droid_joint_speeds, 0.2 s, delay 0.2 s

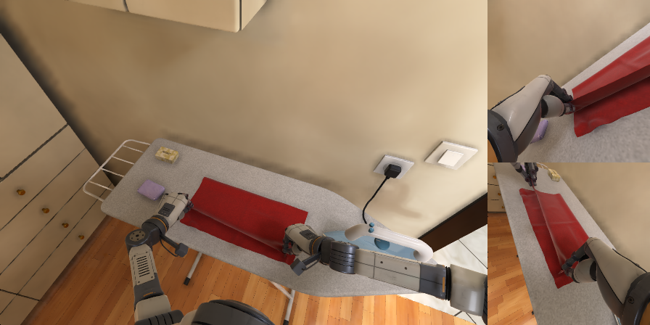R joints 54 6 -109 76 23 -31 70, 354 137 922, -14 15 -98, 74 67 0, 0, tips 9 43 124, 19 49 125, 7 45 63, -10 43 56, -22 42 51. L joints -8 24 40 57 102 -46 -98, 371 477 929, 48 0 -88, -88 0 -48, 0, tips 14 -43 126, 21 -53 127, 4 -50 126, -12 -47 122, -27 -49 109. Torso joints 804. Camera 73 179 1664, 58 21 -79, 35 -94 1

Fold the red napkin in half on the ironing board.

[0.04, -0.06, -0.05, 0.01, 0.04, -0.16, -0.04, 1.00, 0.000, 0.000, 0.000, 0.000, 0.000, 0.000, 0.000, 0.000, 0.000, 0.000, 0.000, 0.000, 0.000, 0.000, 0.000, -0.03, 0.00, -0.02, 0.03, -0.02, 0.02, 0.05, 1.00, 0.000, 0.000, 0.000, 0.000, 0.000, 0.000, 0.000, 0.000, 0.000, 0.000, 0.000, 0.000, 0.000, 0.000, 0.000, 0.000]
